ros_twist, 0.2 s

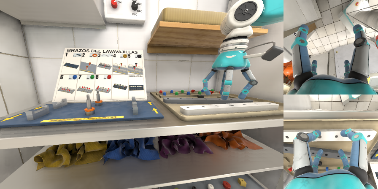R 254 -446 64, 1 0 -100, 95 32 1, 68, tips 0 -41 123, 41 0 123, 0 41 123, -41 0 123. L 295 340 128, -1 0 -100, 0 -100 0, 126, tips 0 73 123, 73 0 123, 0 -73 123, -73 0 123. Base. Head -34 12. Camera 154 -53 123, 81 -55 -20, -56 -83 0

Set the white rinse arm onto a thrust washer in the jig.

right_twist: {linear: {x: -0.053, y: -0.110, z: -0.051}, angular: {x: 0.00, y: 0.00, z: 0.00}}
right_gripper: {position: 0.068}
right_thumb: {thumb_x: 0.000, thumb_y: 0.000, thumb_z: 0.000}
right_index: {index_x: 0.000, index_y: 0.000, index_z: 0.000}
right_middle: {middle_x: 0.000, middle_y: 0.000, middle_z: 0.000}
right_ring: {ring_x: 0.000, ring_y: 0.000, ring_z: 0.000}
left_twist: {linear: {x: 0.000, y: 0.000, z: 0.000}, angular: {x: 0.00, y: 0.00, z: 0.00}}
left_gripper: {position: 0.126}
left_thumb: {thumb_x: 0.000, thumb_y: 0.000, thumb_z: 0.000}
left_index: {index_x: 0.000, index_y: 0.000, index_z: 0.000}
left_middle: {middle_x: 0.000, middle_y: 0.000, middle_z: 0.000}
left_ring: {ring_x: 0.000, ring_y: 0.000, ring_z: 0.000}
cmd_vel: {linear: {x: 0.000, y: 0.000}, angular: {z: 0.00}}
head: {pan: 0.00, tilt: 0.00}
